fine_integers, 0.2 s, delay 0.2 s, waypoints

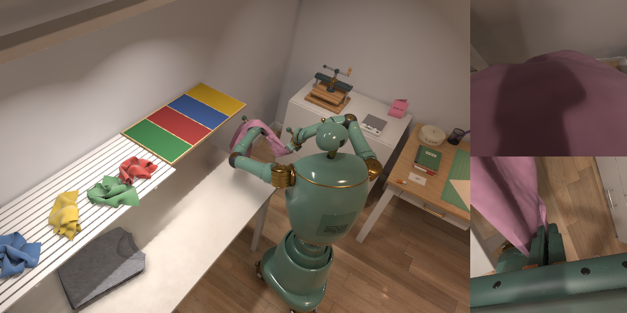R 464 61 907, 37 3 -93, 55 -81 19, 3. L 723 306 861, 68 25 -69, 42 -91 8, 3. Base. Camera -927 742 2302, 69 -17 -70, -16 -98 8
46419,6053,90722,28545,9345,5684,312,72347,30590,86115,-27216,-6418,-11970,284,0,0,0

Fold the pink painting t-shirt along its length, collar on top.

46351,6107,90405,28537,9647,5519,442,72250,30544,86183,-27279,-6943,-11969,0,-7,3,2
